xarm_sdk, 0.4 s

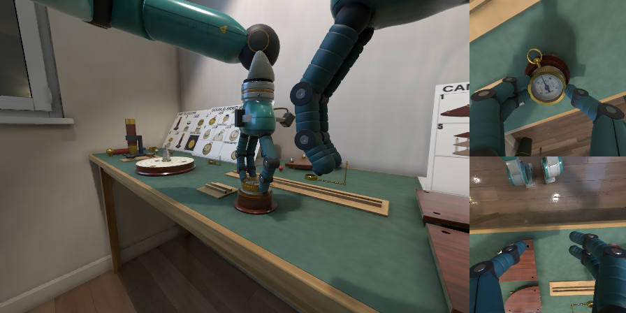R 319 26 133, 0 0 -100, 15 99 0, 63, tips 0 -41 145, 12 39 146, -12 39 147. L 467 199 53, 0 0 -100, -60 -80 0, 47, tips 0 33 145, 12 -32 146, -12 -32 146. Base. Camera 169 51 154, 82 54 -17, 55 -83 0
right.set_servo_cartesian([319.2, 26.2, 133.4, 180.0, 0.0, 171.1])
right.set_gripper_position(422)
right.move_thumb(0.0, -40.5, 145.4)
right.move_index(11.5, 38.9, 146.3)
right.move_middle(-11.5, 39.4, 146.6)
left.set_servo_cartesian([466.7, 199.3, 52.5, -179.9, 0.1, -36.6])
left.set_gripper_position(319)
left.move_thumb(0.0, 32.7, 145.2)
left.move_index(11.5, -32.0, 146.1)
left.move_middle(-11.5, -31.6, 146.4)
base.move(0.0, 0.0, 0.0)

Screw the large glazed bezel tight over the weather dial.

right.set_servo_cartesian([319.1, 26.0, 133.0, 180.0, -0.1, 171.1])
right.set_gripper_position(427)
right.move_thumb(0.0, -41.0, 145.3)
right.move_index(11.5, 39.8, 146.3)
right.move_middle(-11.5, 39.7, 146.6)
left.set_servo_cartesian([466.5, 198.9, 51.5, -179.9, 0.1, -87.4])
left.set_gripper_position(222)
left.move_thumb(0.0, 22.4, 143.0)
left.move_index(11.5, -22.6, 144.4)
left.move_middle(-11.5, -22.4, 144.8)
